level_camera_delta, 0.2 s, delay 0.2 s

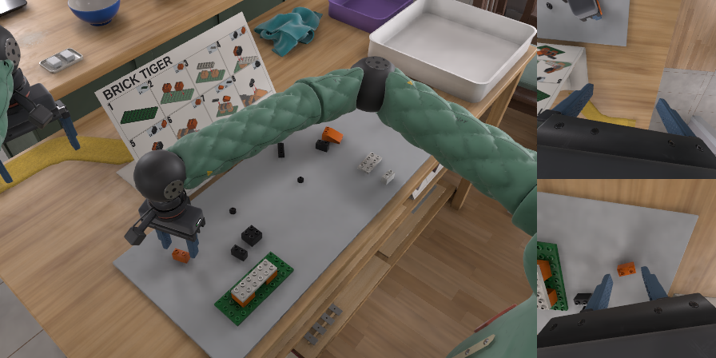R -191 781 532, 0 100 0, -93 0 37, 51. L -402 563 570, 0 100 0, -76 0 -64, 110. Camera 829, -1 74 67, 100 2 0

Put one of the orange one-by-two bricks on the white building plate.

R498511498500498500497 L500500500
